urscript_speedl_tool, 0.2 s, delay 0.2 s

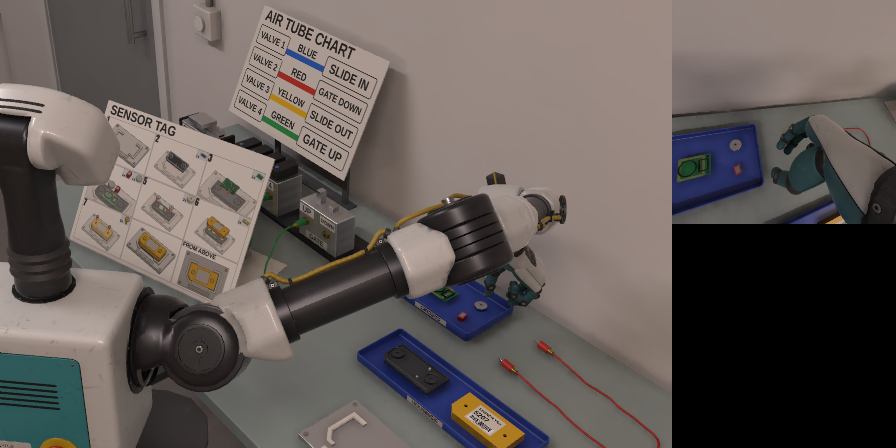R 322 890 1167, -30 93 20, 96 29 5, 27, tips 15 26 124, 23 68 125, 7 68 125, -10 40 66, -21 39 60. Base. Camera 1858, 2 54 84, 100 -4 0

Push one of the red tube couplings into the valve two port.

speedl(in_tool([-0.052, 0.093, 0.002, -0.19, -0.22, -0.62]), a=5)
rq_move(183)
set_thumb([0.000, 0.000, 0.000])
set_index([0.000, 0.000, 0.000])
set_middle([0.000, 0.000, 0.000])
set_ring([0.000, 0.000, 0.000])
set_little([0.000, 0.000, 0.000])
set_base([0.000, 0.000, 0.00])
